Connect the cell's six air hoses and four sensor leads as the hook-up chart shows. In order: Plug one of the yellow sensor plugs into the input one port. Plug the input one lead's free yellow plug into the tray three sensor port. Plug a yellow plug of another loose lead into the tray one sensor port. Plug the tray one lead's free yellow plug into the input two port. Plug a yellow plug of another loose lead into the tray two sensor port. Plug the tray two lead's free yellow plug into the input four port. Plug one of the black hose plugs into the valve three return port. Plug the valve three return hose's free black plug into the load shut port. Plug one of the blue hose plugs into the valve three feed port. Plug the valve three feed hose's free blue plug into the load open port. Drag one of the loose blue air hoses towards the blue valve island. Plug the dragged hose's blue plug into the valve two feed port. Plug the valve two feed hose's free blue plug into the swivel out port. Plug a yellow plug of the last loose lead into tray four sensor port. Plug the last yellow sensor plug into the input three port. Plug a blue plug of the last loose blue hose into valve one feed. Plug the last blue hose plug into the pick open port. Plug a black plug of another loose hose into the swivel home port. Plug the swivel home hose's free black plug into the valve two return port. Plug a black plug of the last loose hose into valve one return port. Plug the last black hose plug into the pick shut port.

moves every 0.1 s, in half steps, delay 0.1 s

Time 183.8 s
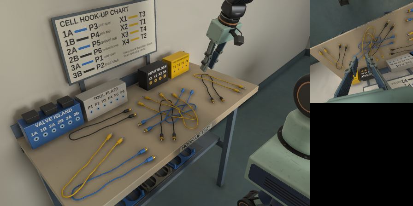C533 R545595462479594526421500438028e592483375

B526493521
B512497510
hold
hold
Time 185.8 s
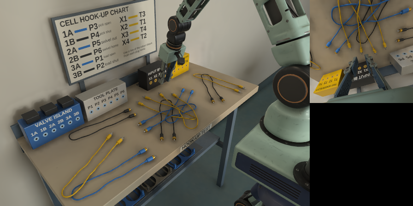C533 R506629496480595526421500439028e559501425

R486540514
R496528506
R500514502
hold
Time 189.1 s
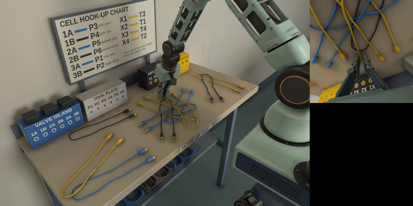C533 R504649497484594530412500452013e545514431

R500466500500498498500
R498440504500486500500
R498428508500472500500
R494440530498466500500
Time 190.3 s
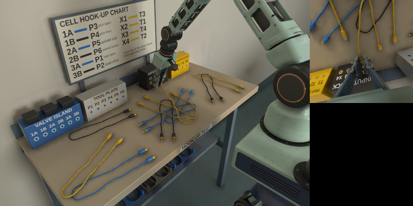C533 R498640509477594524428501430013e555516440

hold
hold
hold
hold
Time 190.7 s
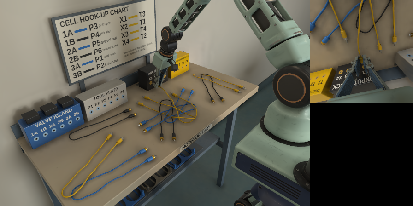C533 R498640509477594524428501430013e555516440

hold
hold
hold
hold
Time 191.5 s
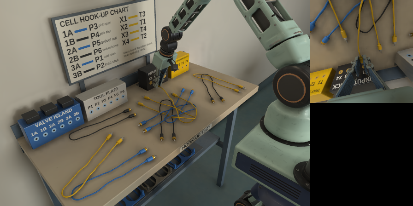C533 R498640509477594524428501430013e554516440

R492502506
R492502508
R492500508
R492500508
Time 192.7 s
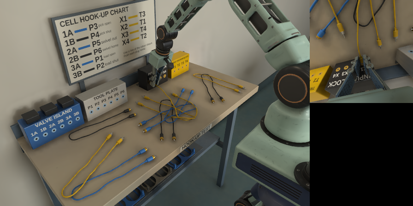C533 R494641513478595523428501430013e552520442

R482500516
R480500518
R478500520
R476500522
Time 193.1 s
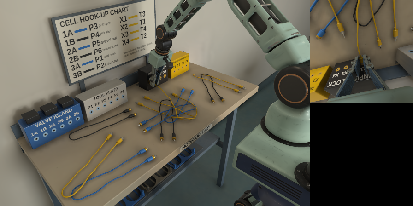C533 R494641513479595522428501430013e551521443

R498504502500500500500
R498504502
hold
hold
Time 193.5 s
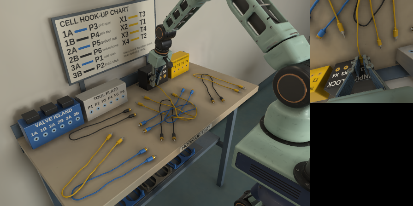C533 R494641513480595522428501430013e551520443

hold
hold
R498504502
R500504500
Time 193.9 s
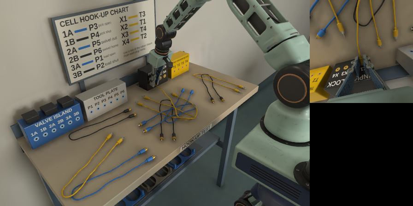C533 R494641513480595522428501430013e551520443

hold
hold
R500504500500500500512
hold
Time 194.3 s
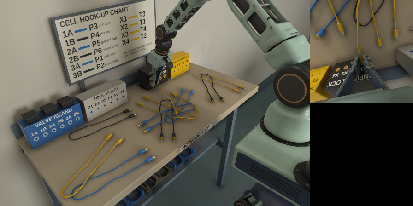C533 R494641513479595522428501430013e551520442

hold
hold
hold
hold
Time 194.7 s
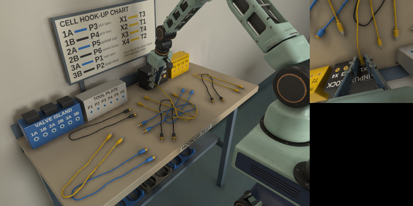C533 R494641513479595522428501430025e551520443

R502490498
R508470492
R524450482
R546440470500498500500
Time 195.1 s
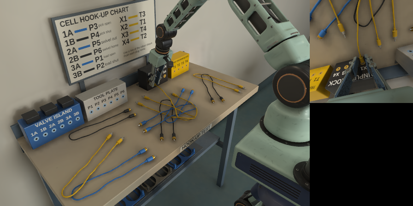C533 R495638512479595522428501430025e552518441

R570450458500496502503
R588478450500494502500
R586506454500492502500
R572526462500494502500
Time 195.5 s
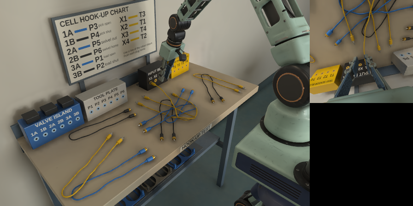C533 R509629504477595523430501428025e564505434

R546534476500496502500
R518534490
R506526496
R500512500
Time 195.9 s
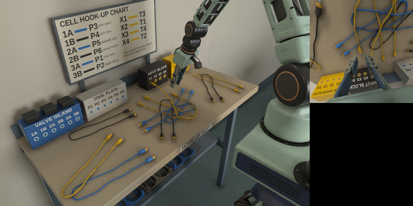C533 R520635498475594523433500426028e571503435

R500502500
hold
hold
R502516500500504500497
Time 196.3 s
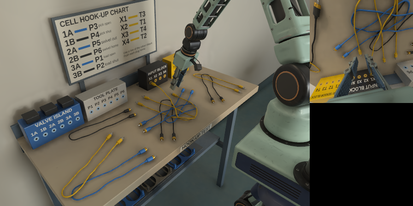C533 R520637498475594522433500426028e571504435

R504532500500508500500
R502544498500510500500
R502544498500510500500
R502540498
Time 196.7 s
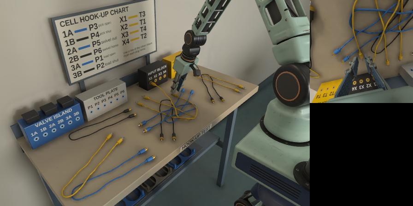C533 R520644497477594523428499430025e568507438

R502532500
R500516500
hold
R500504498500502498475
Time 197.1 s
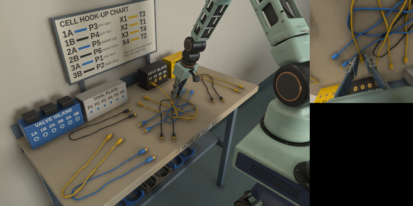C533 R521649498477594524427500431025e566510440

hold
R500504498500500500500
hold
R502502502
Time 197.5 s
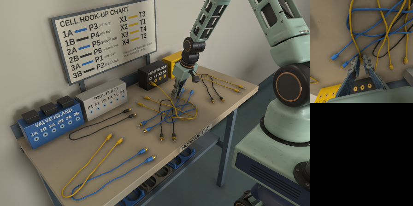C533 R520649497477594524427500432013e565510440

hold
hold
hold
R502482502
R502458504
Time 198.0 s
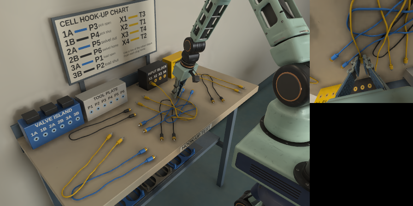C533 R521649497478594524427500432013e565510440

R508430512
R518414530
R532412558498498500500
R546422582
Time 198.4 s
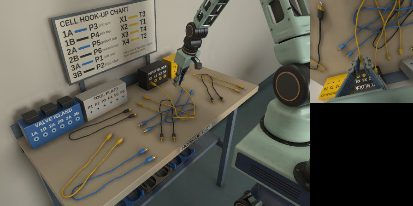C533 R523633502478594525427501432013e570504434

R558444600500498502500
R560470608
R562498614
R558524610502498500500
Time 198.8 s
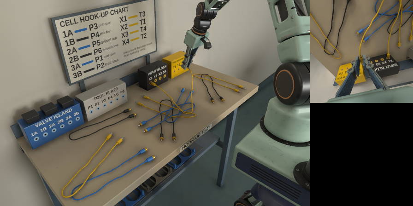C533 R536622524477594523428499431013e580506439

R544544602
R530554592
R510558570502500500500
R496556550
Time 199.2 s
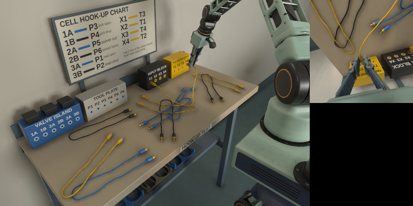C533 R545632545477595523429499430013e584522454

R486544530
R484530516
R490514508
hold
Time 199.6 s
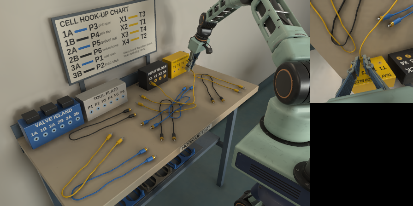C533 R543641551477594523429500430013e582533460

hold
hold
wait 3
R502498502
R500496504
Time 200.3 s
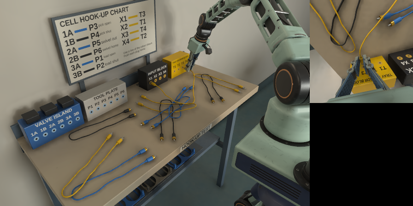C533 R543641551477594524429500430013e582533461

R496498506
R492500508
R492500508
R492498508
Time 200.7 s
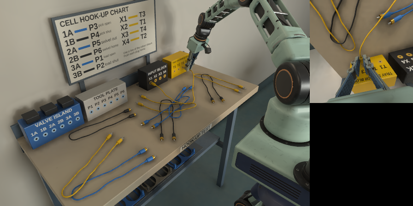C533 R542640553477594523429500430013e581535461

R490498510
R488498510
R488500510
R488500512
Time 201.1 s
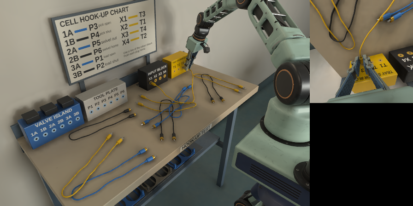C533 R541640554477595523428500430013e580537462

R486500514
R482500516
R482498516
R482498516
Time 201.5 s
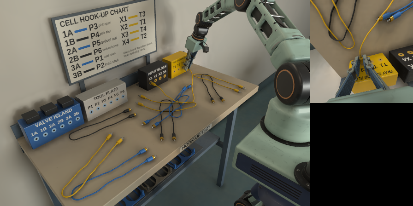C533 R540640555478595522429500430013e579539463

R484498514
R484498514
R482498516
R480496518
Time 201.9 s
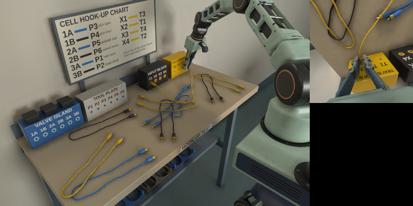C533 R540641556478595522429499430013e578540463

R478496520
R476496522
R476496522
R474496522
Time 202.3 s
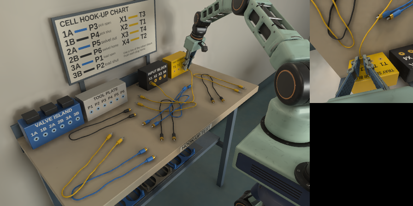C533 R539641556479595521429499430013e577542464

R474496524
R498504502500500500500
hold
hold
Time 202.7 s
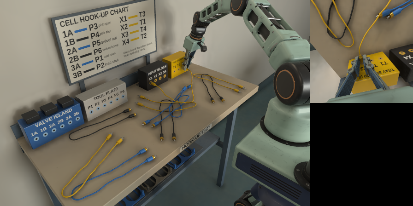C533 R539641557479596521428500430013e576542464

hold
hold
hold
R500502500
